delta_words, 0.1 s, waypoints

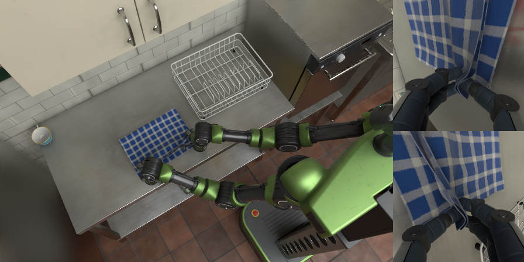R -70 1425 607, -39 73 55, -29 -67 68, 0, tips 0 -4 145, 12 7 148, -12 3 147. L -290 1424 452, -47 72 52, 32 68 -66, 0, tips 0 8 145, 12 -4 147, -12 -4 146. Camera 2360, -2 91 41, 100 3 0

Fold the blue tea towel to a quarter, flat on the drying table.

R right 4 down 1 near 6 tipnear 3 tipright 2 open 1t500522488i500481491m500483491 L right 1 up 1 near 4 tipnear 1 tipright 1t500479488i500518491m500516492
